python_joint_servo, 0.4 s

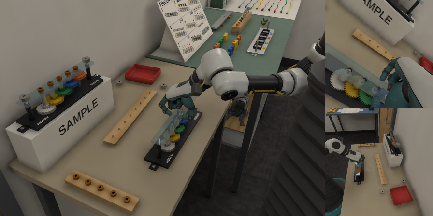R joints -11 10 113 -15 -76 47, 367 -335 73, 0 3 -100, 74 -67 -2, 21, tips 17 22 106, 17 71 108, 7 45 62, -10 43 56, -22 42 51. Torso joints 446. Base. Camera 605 302 608, -23 -77 -59, -96 28 0
arm.servo_j([-0.184, 0.177, 1.968, -0.259, -1.327, 0.820])
arm.gripper.move(0.021)
arm.move_thumb(0.017, 0.022, 0.106)
arm.move_index(0.017, 0.071, 0.108)
arm.move_middle(0.007, 0.045, 0.062)
arm.move_ring(-0.010, 0.043, 0.056)
arm.move_little(-0.022, 0.042, 0.051)
torso.move(0.446)
base.move(0.000, 0.000, 0.000)

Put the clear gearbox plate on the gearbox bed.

arm.servo_j([-0.186, 0.170, 1.953, -0.266, -1.310, 0.821])
arm.gripper.move(0.006)
arm.move_thumb(0.018, 0.030, 0.103)
arm.move_index(0.019, 0.062, 0.104)
arm.move_middle(0.007, 0.045, 0.063)
arm.move_little(-0.021, 0.042, 0.051)
